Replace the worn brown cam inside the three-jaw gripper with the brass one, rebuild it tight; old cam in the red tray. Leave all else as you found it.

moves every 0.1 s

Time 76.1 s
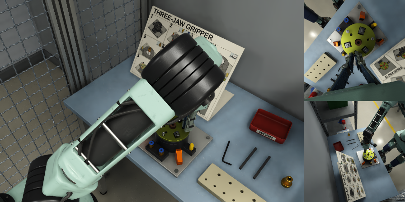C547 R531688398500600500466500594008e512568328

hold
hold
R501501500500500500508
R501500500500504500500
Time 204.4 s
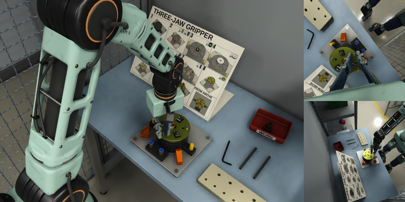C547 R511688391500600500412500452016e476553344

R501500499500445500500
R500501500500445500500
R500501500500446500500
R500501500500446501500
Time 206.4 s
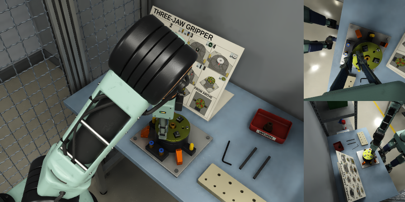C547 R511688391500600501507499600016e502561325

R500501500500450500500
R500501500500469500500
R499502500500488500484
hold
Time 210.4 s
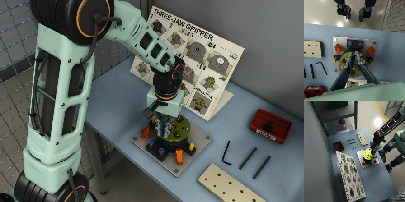C547 R511689391500600500405500532008e473553347

R500500500
hold
hold
R500500500500500500515
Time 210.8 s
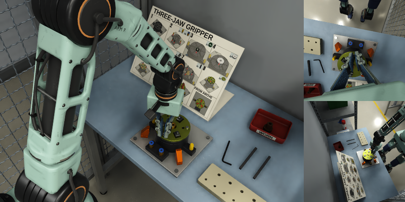C547 R511689391500600500404500529008e473553347

R500500500500500500510
hold
hold
R500500500
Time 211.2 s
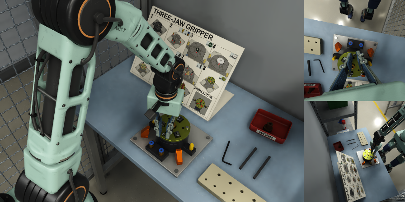C547 R511689391500600500404500529018e473553347

R500492500
R501483500
R501481500500496500500
R501484501500492500500
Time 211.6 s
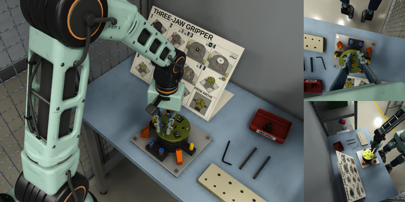C547 R511682391500600500403500525018e471551343

R502491502500482500500
R504496502500470500500
R505500501499461500500
R506501501500456500500
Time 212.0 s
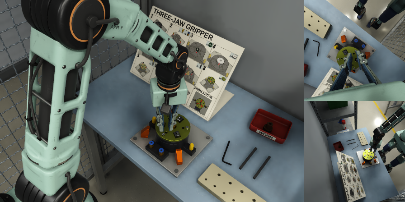C547 R513681392500600500403500478018e471551342

R506500502500454500500
R506500502500453500500
R506500502500453500500
R506501501500453501500
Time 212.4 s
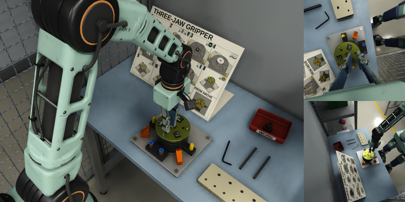C547 R516680392500600500441500420018e475552341

R506501501500452501500
R506500502500452500500
R506500502500453500500
R506500502500453500500
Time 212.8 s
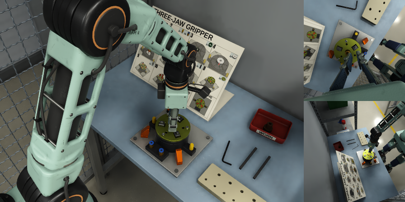C547 R518681393500600499508499400018e479553341

R506500502501452500500e512502494
R506500503501453500500e513503494
R507500502500454500500
R506500503500453500500
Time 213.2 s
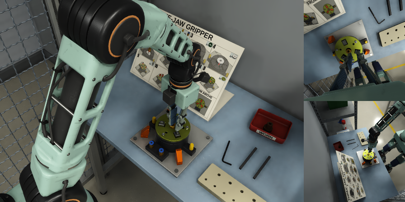C547 R521681394500600500571500430018e484554339

R506500502500453500500
R506500502500453500500
R506500502500453500500
R506501502500453500500
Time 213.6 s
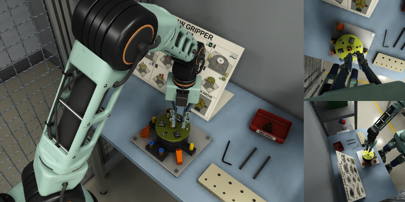C547 R524681395500600500600500493018e488555337

R507500502500453500500
R507500502500453500500
R506500502500453500500e516506492
R506500502500453500500
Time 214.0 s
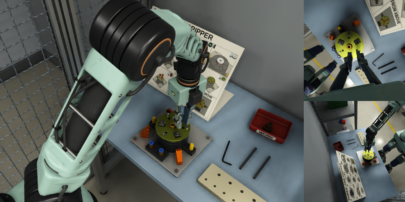C547 R526681396500600500580500560018e494557334

R506500502500453500500
R506499502500453500500
R506499502500453500500
R506500502500454500500
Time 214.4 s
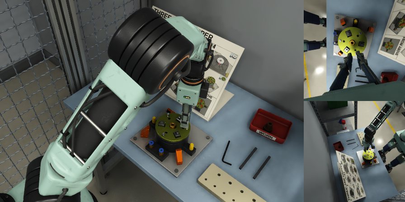C547 R529680397500600500521500598018e501560331

R506501502501458500500
R505500502501462501500
R503501501500470500500
R502504500500479500500
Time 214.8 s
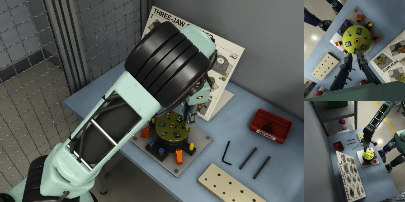C547 R531681398500600500470500595018e506564328

R501510500500487500500
R501515500500495500500
R500514500
R500509500500500500500
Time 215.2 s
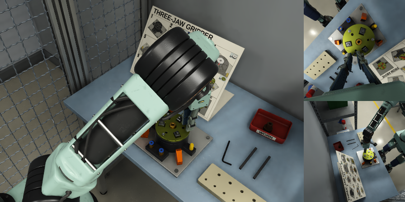C547 R531686398500600500463500593018e509566328

R500505500
R500504500
R500503500
R500502500
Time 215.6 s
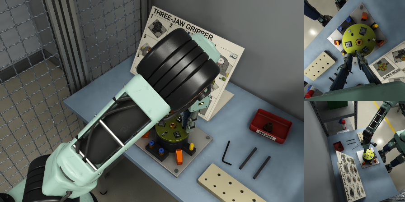C547 R531688398500600500463500593018e510567329

hold
hold
R500500500500500500489
hold
hold
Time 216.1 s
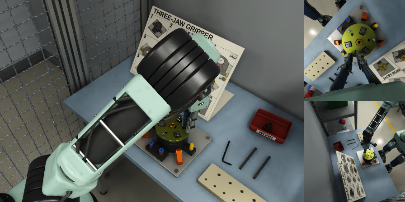C547 R531688398500600500463500593012e510567329

hold
R500500500500502500500
R500500500500519500500
R500500500500540500500e491494507
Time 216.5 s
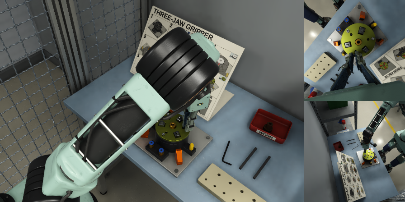C547 R531688398500600500474500597009e509567330

R500500500500552500500
R500500500500555500500
R500501500499555500500
R500501500499555500500
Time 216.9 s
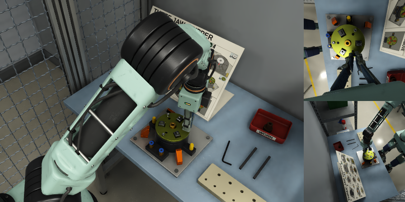C547 R531688398500600500551500586009e504563335

R500501500499556499500
R500501500499555499500
R500501500500555500500
R500501500500555500500
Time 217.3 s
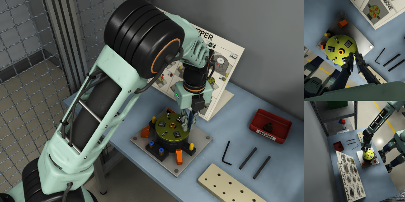C547 R531688398500600500598500519008e498561340

R500500501500555500500
R500500501500555500500
R500500501500555500500
R500500501499555500500e491499509
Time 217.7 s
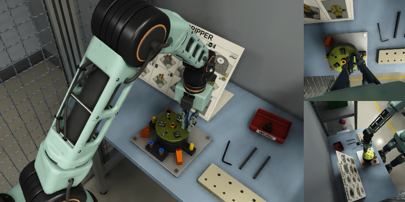C547 R531688398500600500580500440008e493560345

R500501501499556500500
R500501500500556499500
R500501500500555499500
R500501500500555500500
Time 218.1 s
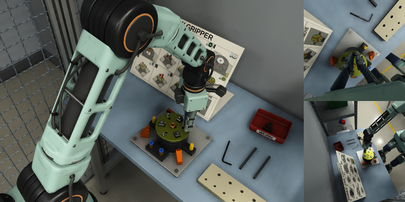C547 R531688398500600500509500400008e488559349

R500501500500556500500
R500501500500555500500
R500501500500555500500
R500502500499556500500
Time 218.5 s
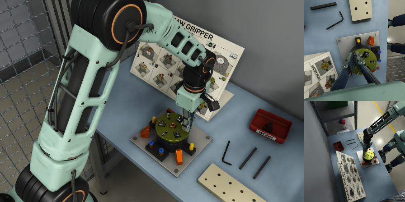C547 R531688398499600500432500427008e484559353

R500502500499556500500
R500502500500555500500
R500502500500555499500e492502509
R500502500499554500500
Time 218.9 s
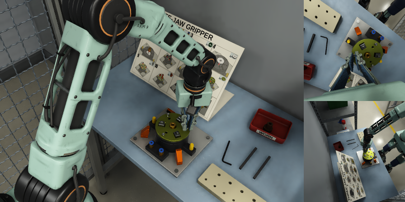C547 R531688398499600500400499502008e479560358

R500502500499537500500
hold
R500502500500502500500
hold
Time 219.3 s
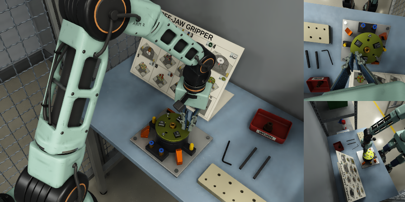C547 R531688398499600500406499534008e478560359

R500500500500500500500
hold
hold
hold
R500500500500499500508
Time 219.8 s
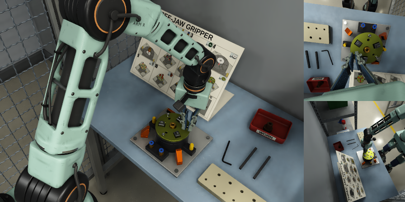C547 R531688398499600500406499535008e478560359

hold
hold
hold
hold
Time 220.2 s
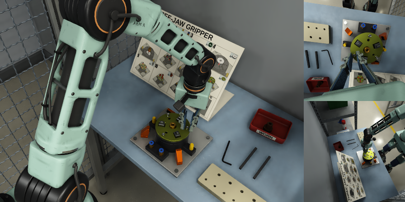C547 R531688398499600500406499534016e478560359

R500500500500485500500
R500500500500463500500
R501500500500449500500
R500500500500445500500
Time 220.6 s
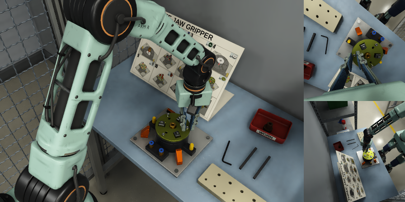C547 R531688398500600500402499478016e480560357

R500500500500444500500
R500500500500444500500
R500500500500444501500
R500500500500445501500
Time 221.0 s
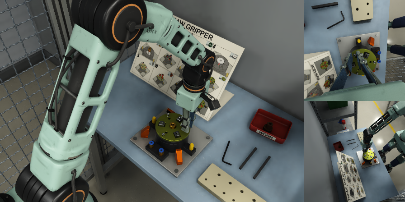C547 R532688398500600499451499413016e484559353

R500500500500445500500
R500500500501444500500
R500500500500444501500
R500500500500445501500
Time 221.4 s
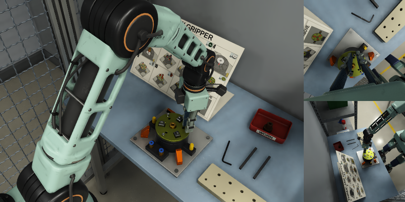C547 R532688398500600499533499405016e489559349

R500500500500445500500
R499500500500445500500e513502488
R499500500500445500500
R501501500500445501500
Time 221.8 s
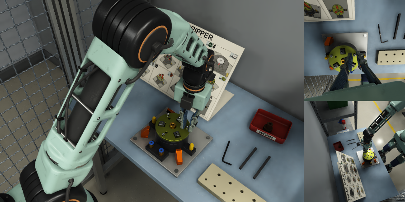C547 R531688398500600499592499461016e494560344

R500501500500445501500
R500501500500445500500
R500500500500445500500
R500500500500444500500
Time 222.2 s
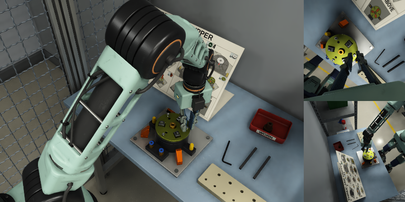C547 R531688398500600499591500542016e499561340

R500500500500444500500
R500500500500445501500
R500500500500445501500
R500500500501444500500
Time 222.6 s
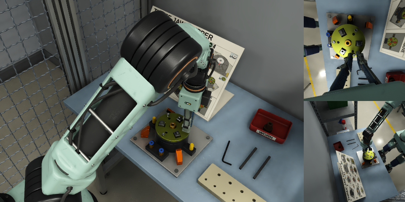C547 R531688398500600500530500596016e504564335

R500500500501445500500e516509485
R500500500500445500500
R501500500500460500500
R500500500500481500500
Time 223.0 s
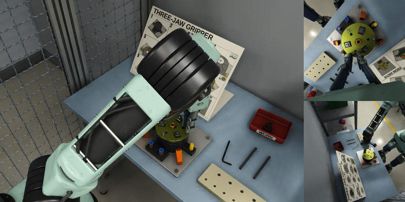C547 R531688398500600500463500593016e510567329

hold
hold
R500500500500501500491
hold
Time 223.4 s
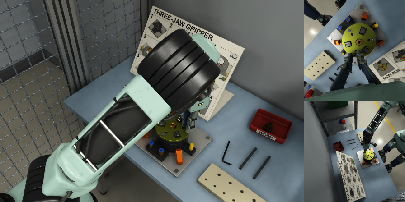C547 R531688398500600500462500593012e510568329

hold
hold
R500500501500505500500
R500501500500525500497
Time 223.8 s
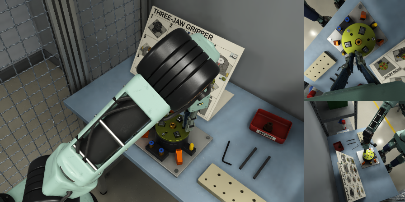C547 R531688398500600500470500595008e510567329

R500501500500546500500
R499501500500554500500
R499501500500556500500
R499501501500555500500
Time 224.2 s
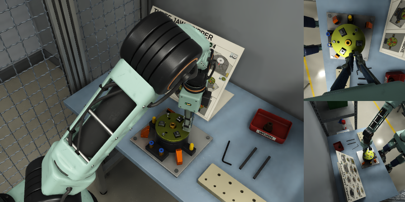C547 R531688398500600500548500588008e504564334

R499501501499555500500
R500501501500555500500
R500502501500556500500
R500502501500555500500
